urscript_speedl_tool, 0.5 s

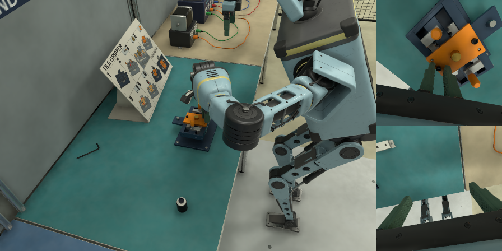R 137 624 1226, 0 100 0, 30 0 96, 110. L 12 788 832, 0 100 0, -33 0 94, 17. Base. Camera 880, -5 70 71, 100 7 0

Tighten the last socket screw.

speedl(in_tool([0.000, 0.000, 0.000, 0.00, 0.00, 0.00]), a=5) # right
rq_move(0) # right
speedl(in_tool([0.000, 0.000, 0.001, -0.01, 0.00, -2.08]), a=5) # left
rq_move(216) # left
set_base([0.000, 0.000, 0.000])
